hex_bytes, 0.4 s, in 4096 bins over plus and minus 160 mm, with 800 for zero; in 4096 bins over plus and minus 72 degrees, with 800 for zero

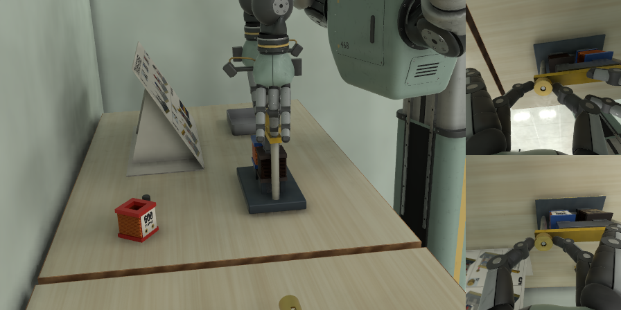R 48 336 1250, 1 100 0, 13 0 -99, 28, tips 0 -24 145, 23 99 132, 0 22 147, -23 99 132. L 68 337 1078, 0 100 0, 10 0 100, 28, tips 0 23 145, 23 -100 132, 0 -22 147, -23 -100 132. Base. Camera 517, -2 34 94, 100 5 0

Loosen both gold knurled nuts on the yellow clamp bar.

8007FF7FA80980162FEBA80086D7D08007C88358007297AA8007C483A8008028027FF801629EC68007777CB8008448368008E3798800844836800800800
